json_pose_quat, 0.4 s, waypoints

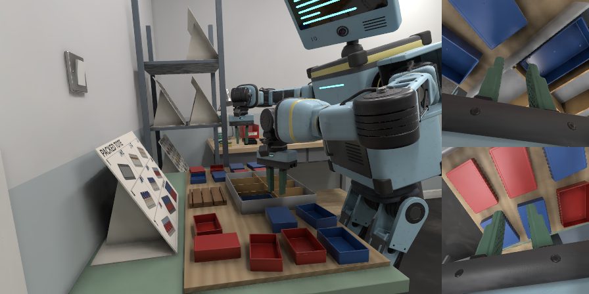R 413 -255 174, 0 0 -100, 99 -14 0, 29. L 387 181 85, 0 -1 -100, 61 -79 1, 30. Base. Camera 610 909 344, -8 -98 -16, -99 9 -5
{"right": {"position": [0.413, -0.255, 0.174], "rotation": [0.001, -0.754, -0.657, 0.001], "gripper": 0.029}, "left": {"position": [0.387, 0.181, 0.085], "rotation": [0.004, 0.947, 0.321, 0.000], "gripper": 0.030}, "base": [0.000, 0.000, 0.000]}

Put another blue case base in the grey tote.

{"left": {"position": [0.349, 0.214, 0.082], "rotation": [0.002, 0.845, 0.535, 0.000]}}
